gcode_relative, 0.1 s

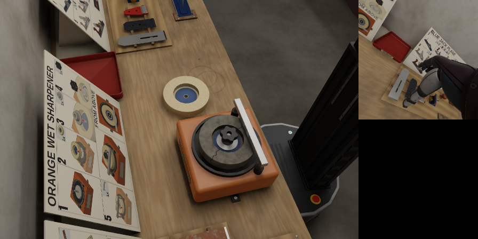R 591 -271 1084, 0 0 -100, 100 0 0, 81, tips 13 -10 103, 18 89 104, 3 90 105, -11 90 102, -24 88 86. Base. Camera 651 637 1676, -8 -56 -82, -99 12 2

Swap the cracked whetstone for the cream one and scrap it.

M100 (base) 3.4 -2.9 3.2
